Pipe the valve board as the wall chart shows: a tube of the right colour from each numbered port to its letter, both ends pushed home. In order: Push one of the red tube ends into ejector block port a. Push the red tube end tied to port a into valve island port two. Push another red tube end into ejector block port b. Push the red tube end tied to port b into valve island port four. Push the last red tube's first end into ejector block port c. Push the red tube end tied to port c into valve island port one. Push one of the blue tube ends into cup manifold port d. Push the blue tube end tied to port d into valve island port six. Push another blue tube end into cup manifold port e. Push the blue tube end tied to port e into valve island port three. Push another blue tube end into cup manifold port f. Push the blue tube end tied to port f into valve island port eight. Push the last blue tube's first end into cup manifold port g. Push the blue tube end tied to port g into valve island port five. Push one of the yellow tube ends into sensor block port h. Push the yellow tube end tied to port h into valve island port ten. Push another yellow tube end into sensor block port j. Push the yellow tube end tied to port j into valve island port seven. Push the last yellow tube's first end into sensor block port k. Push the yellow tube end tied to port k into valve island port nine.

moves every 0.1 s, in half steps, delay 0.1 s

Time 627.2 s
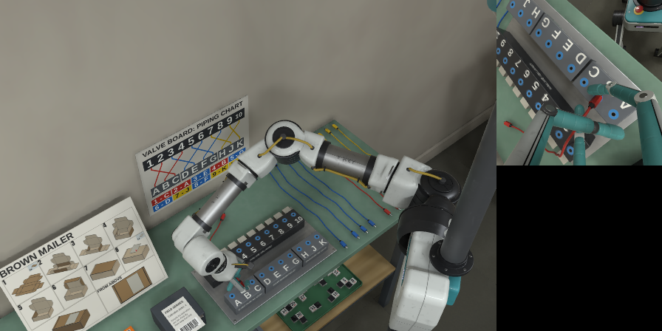C548 R489867470532588535444547432049t500553654i517510700m483510700e518761504

R508528504488486515500
R509522511481484518500
R511516509476484518500
R512512511473484518500
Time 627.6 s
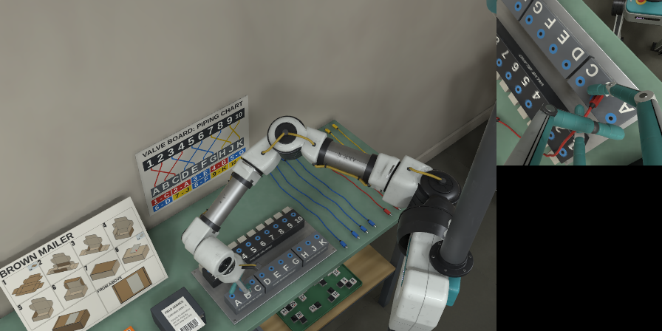C548 R489872471521593529446536423049t500553654i517510700m483510700e523760511

R512508511475486517500
R513504513477488515500
R515500512480490513500
R515500512482490509500
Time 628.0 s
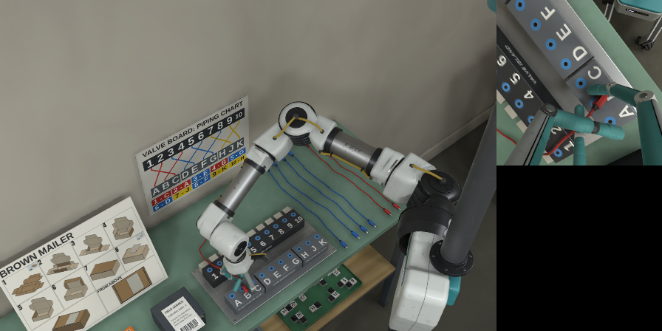C548 R490874473511598518450521416049t500553654i517510700m483510700e529760521

R514498510484492508500
R511498509487494506500
R509498506490496507500
hold
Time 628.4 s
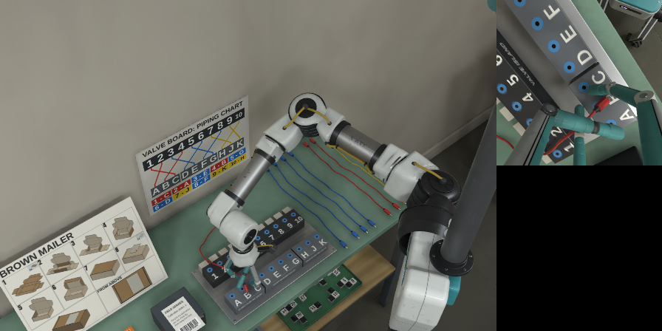C548 R492874474505599510453511413049t500553654i517510700m483510700e536760529

hold
hold
hold
hold
